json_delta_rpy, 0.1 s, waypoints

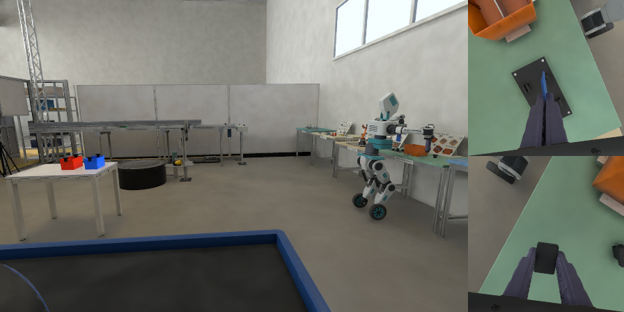R 416 -298 120, 1 0 -100, 91 41 1, 33. L 477 244 217, 0 0 -100, -96 28 0, 2. Base. Camera -1950 -2941 596, 5 98 -19, 100 -5 -1

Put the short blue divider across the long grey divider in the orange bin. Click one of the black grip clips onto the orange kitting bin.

{"right": {"position": {"x": 4.8, "y": -1.5, "z": 48.1}, "rotation": {"roll": 0.2, "pitch": 0.4, "yaw": 31.9}, "grip": 0.16}, "left": {"position": {"x": 0.0, "y": -67.0, "z": 3.6}, "rotation": {"roll": 0.1, "pitch": 0.0, "yaw": -18.1}, "grip": 0.00}, "base": {"forward": 0.1, "left": 0.0, "turn_left": 0.0}}
